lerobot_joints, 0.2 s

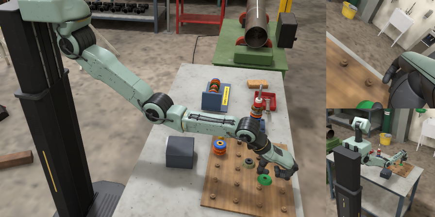R joints 13 53 45 13 -61 -19, 883 -122 32, 4 2 -100, 100 7 5, 29, tips 22 23 129, 22 90 131, 8 52 90, -14 48 80. Torso joints 615. Base. Camera 674 -1000 894, -21 80 -56, 97 24 -2
{"j1.pos": 12.9, "j2.pos": 52.7, "j3.pos": 45.4, "j4.pos": 13.2, "j5.pos": -60.7, "j6.pos": -19.0, "grip.pos": 25, "thumb_x.pos": 22.0, "thumb_y.pos": 22.7, "thumb_z.pos": 128.7, "index_x.pos": 21.8, "index_y.pos": 89.6, "index_z.pos": 130.8, "middle_x.pos": 7.9, "middle_y.pos": 52.2, "middle_z.pos": 89.8, "ring_x.pos": -13.5, "ring_y.pos": 48.4, "ring_z.pos": 79.7, "t1.pos": 615.0, "forward.pos": 0.0, "left.pos": 0.0, "turn_left.pos": 0.0}

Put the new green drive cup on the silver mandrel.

{"j1.pos": 12.7, "j2.pos": 50.4, "j3.pos": 50.0, "j4.pos": 11.1, "j5.pos": -62.3, "j6.pos": -15.5, "grip.pos": 25, "thumb_x.pos": 21.9, "thumb_y.pos": 22.6, "thumb_z.pos": 128.7, "index_x.pos": 21.4, "index_y.pos": 89.7, "index_z.pos": 130.8, "middle_x.pos": 7.9, "middle_y.pos": 52.2, "middle_z.pos": 89.9, "ring_x.pos": -13.5, "ring_y.pos": 48.0, "ring_z.pos": 79.0, "t1.pos": 614.9, "forward.pos": 0.0, "left.pos": 0.0, "turn_left.pos": 0.0}
